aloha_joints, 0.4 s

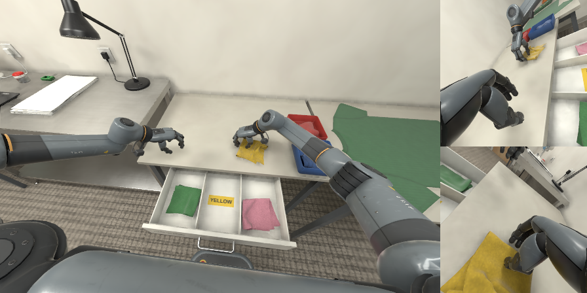R joints 53 31 -53 49 -86 55 116, 644 -57 828, 3 -3 -100, 29 96 -2, 31, tips 17 23 123, 26 71 124, 6 71 125, -13 40 67. L joints 61 91 -97 105 -18 17 92, 530 254 903, 11 -14 -98, -64 75 -17, 36, tips 16 -20 124, 26 -73 125, 6 -73 124, -13 -40 66. Torso joints 673. Base. Head 6 50. Camera 127 8 1424, 64 7 -77, 10 -99 0
[1.066, 1.580, -1.697, 1.832, -0.311, 0.298, 1.600, 0.38, 0.016, -0.020, 0.124, 0.026, -0.073, 0.125, 0.006, -0.073, 0.124, -0.013, -0.040, 0.066, 0.919, 0.540, -0.924, 0.861, -1.501, 0.959, 2.021, 0.32, 0.017, 0.023, 0.123, 0.026, 0.071, 0.124, 0.006, 0.071, 0.125, -0.013, 0.040, 0.067, 0.673, 0.000, 0.000, 0.000, 0.104, 0.874]

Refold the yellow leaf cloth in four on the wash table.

[1.065, 1.580, -1.697, 1.833, -0.311, 0.298, 1.600, 0.37, 0.016, -0.020, 0.124, 0.026, -0.072, 0.125, 0.006, -0.072, 0.124, -0.013, -0.040, 0.067, 0.914, 0.525, -0.925, 0.837, -1.498, 0.950, 2.002, 0.32, 0.017, 0.023, 0.123, 0.026, 0.071, 0.124, 0.006, 0.071, 0.125, -0.013, 0.040, 0.067, 0.673, 0.000, 0.000, 0.000, 0.104, 0.874]
